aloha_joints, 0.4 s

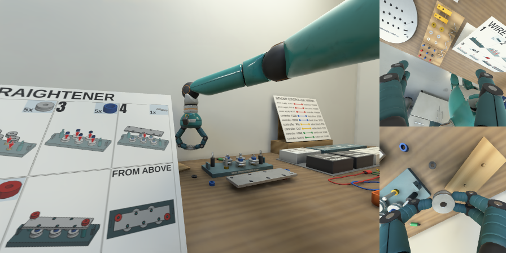R joints 100 73 -90 71 105 -82 -18, 560 -405 89, 0 -1 -100, 81 58 0, 32, tips 0 -26 129, 12 23 130, -12 24 131. L joints 132 69 -84 71 -65 115 -55, 487 283 376, 0 0 -100, 0 -100 0, 126, tips 0 75 145, 12 -74 147, -12 -74 147. Torso joints 463. Base. Head -41 2. Camera 175 -60 200, 75 -66 -4, -66 -75 0
[2.296, 1.200, -1.459, 1.235, -1.131, 1.999, -0.964, 1.00, 0.000, 0.075, 0.145, 0.012, -0.074, 0.147, -0.012, -0.074, 0.147, 1.751, 1.278, -1.577, 1.240, 1.831, -1.432, -0.315, 0.25, 0.000, -0.026, 0.129, 0.012, 0.023, 0.130, -0.012, 0.024, 0.131, 0.463, 0.000, 0.000, 0.000, -0.721, 0.037]

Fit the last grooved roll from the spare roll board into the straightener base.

[2.296, 1.201, -1.459, 1.236, -1.131, 1.999, -0.963, 1.00, 0.000, 0.075, 0.145, 0.012, -0.074, 0.147, -0.012, -0.074, 0.147, 1.696, 1.431, -1.525, 1.397, 1.814, -1.436, -1.213, 0.14, 0.000, -0.019, 0.127, 0.012, 0.018, 0.128, -0.012, 0.017, 0.128, 0.463, 0.000, 0.000, 0.000, -0.720, 0.037]
